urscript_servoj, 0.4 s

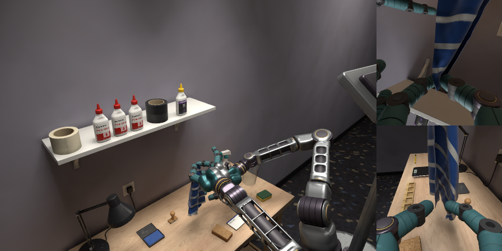R joints -8 -63 -78 129 10 29 -9, 242 -707 1109, 93 -13 -34, -14 -99 -1, 24, tips 0 -27 232, 37 164 206, 0 25 235, -37 164 207. L joints -16 80 77 87 -58 18 -92, 337 -708 1347, -27 -95 -16, 94 -22 -26, 0, tips 0 16 233, 37 -125 232, 0 -11 236, -37 -124 232. Torso joints 63. Camera 1111 103 2103, -60 -68 -42, -75 66 -1
servoj([-0.1399, -1.0964, -1.3671, 2.2486, 0.1819, 0.4989, -0.1522]) # right
rq_move(225) # right
set_thumb([0.000, -0.027, 0.232]) # right
set_index([0.037, 0.164, 0.206]) # right
set_middle([0.000, 0.025, 0.235]) # right
set_ring([-0.037, 0.164, 0.207]) # right
servoj([-0.2818, 1.3914, 1.3503, 1.5208, -1.0135, 0.3124, -1.6013]) # left
rq_move(255) # left
set_thumb([0.000, 0.016, 0.233]) # left
set_index([0.037, -0.125, 0.232]) # left
set_middle([0.000, -0.011, 0.236]) # left
set_ring([-0.037, -0.124, 0.232]) # left
set_torso([0.063])

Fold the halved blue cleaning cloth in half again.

servoj([-0.2086, -1.1004, -1.3889, 2.2886, 0.1891, 0.3793, -0.1592]) # right
rq_move(223) # right
set_thumb([0.000, -0.028, 0.232]) # right
set_ring([-0.037, 0.164, 0.206]) # right
set_thumb([0.000, 0.007, 0.229]) # left
set_index([0.037, -0.124, 0.232]) # left
set_middle([0.000, 0.005, 0.229]) # left
